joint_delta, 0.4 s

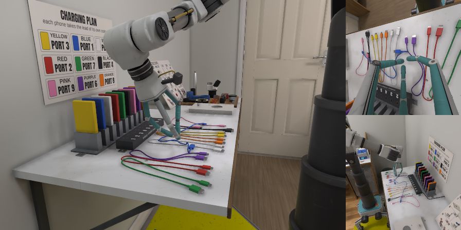R joints 61 11 -102 88 74 -100 27, 401 -39 69, -27 -42 -87, 47 73 -50, 14, tips 0 -4 199, 16 8 200, -16 9 199. Torso joints 520. Base. Camera 214 562 286, 30 -92 -25, -95 -30 -2

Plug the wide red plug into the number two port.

R484491532462541491551501t500500500i500500500m500500500 B500500500
